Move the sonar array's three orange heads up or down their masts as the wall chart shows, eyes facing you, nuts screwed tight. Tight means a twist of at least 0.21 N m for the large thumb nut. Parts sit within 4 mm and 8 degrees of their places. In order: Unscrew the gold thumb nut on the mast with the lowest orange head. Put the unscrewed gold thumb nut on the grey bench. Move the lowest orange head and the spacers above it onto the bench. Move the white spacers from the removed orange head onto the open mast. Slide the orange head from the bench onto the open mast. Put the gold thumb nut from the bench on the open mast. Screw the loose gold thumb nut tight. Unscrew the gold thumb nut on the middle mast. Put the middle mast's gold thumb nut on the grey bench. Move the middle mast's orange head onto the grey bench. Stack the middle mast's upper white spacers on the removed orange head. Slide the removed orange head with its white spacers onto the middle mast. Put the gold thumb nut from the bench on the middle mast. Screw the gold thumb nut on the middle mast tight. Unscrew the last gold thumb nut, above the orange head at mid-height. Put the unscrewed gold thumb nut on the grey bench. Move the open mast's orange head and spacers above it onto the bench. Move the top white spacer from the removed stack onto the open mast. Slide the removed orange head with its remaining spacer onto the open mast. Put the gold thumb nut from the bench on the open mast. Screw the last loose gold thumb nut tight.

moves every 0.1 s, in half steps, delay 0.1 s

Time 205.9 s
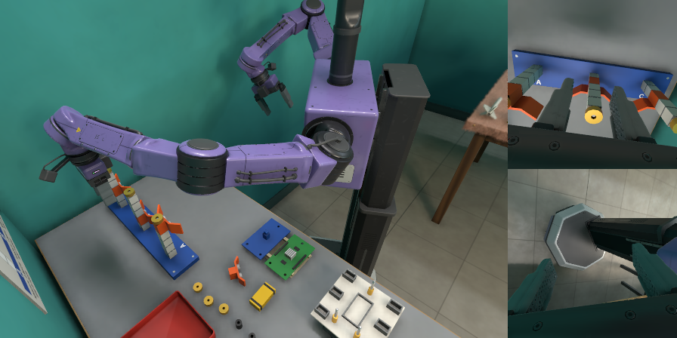C540 R519645510548587490580452465094e553575569 L394638390500600500439500579046e472588358

L463490440500628500500
L468494445500614500500
L477496461500578502500
L489498482500540502500
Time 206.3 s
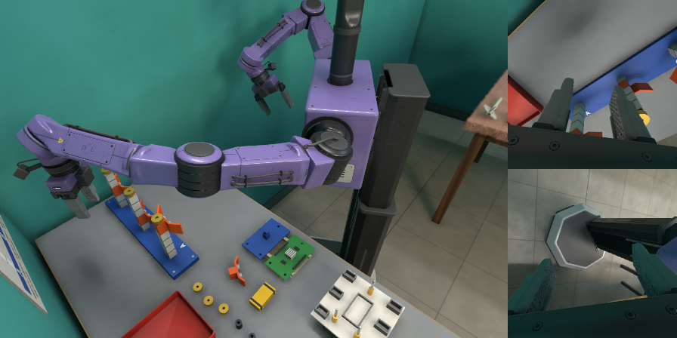C540 R519645510548587490580452465094e553575569 L388637379501600500508500600046e469593361

L497498495
hold
hold
hold
B500500491
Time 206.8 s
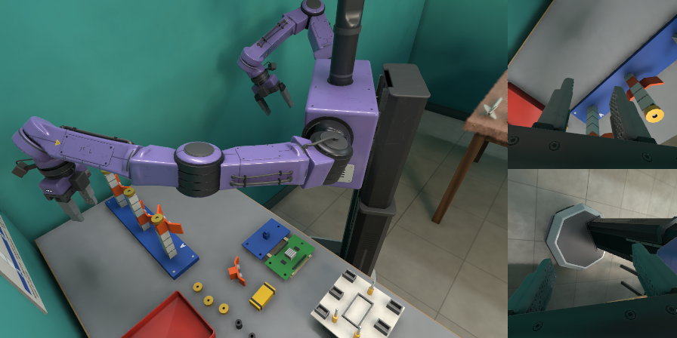C540 R519645510548587490580452465094e553575569 L387637378500600500519500598046e469593362

B500500475
L499498504 B500500456
L501498508 B500500442
R503500504 B500500435
